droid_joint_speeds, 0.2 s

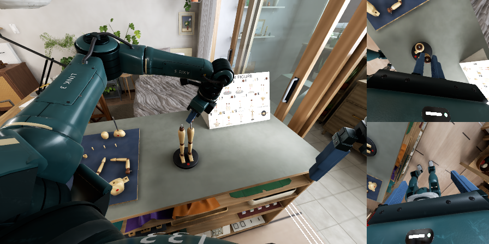R joints 94 37 -60 121 -69 116 -90, 326 -133 363, 0 0 -100, 0 -100 0, 110. L joints 108 34 -111 93 -90 99 146, 494 247 241, 0 42 -91, 100 2 1, 18. Torso joints 490. Base. Head 31 38. Camera 103 45 570, 67 41 -62, 52 -86 0

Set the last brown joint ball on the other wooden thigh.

[0.00, 0.00, 0.00, 0.00, 0.00, 0.00, 0.00, 0.00, -0.04, 0.01, -0.02, -0.01, -0.03, -0.04, 0.00, 0.89, 0.000, 0.000, 0.000, 0.00, 0.00, 0.00]
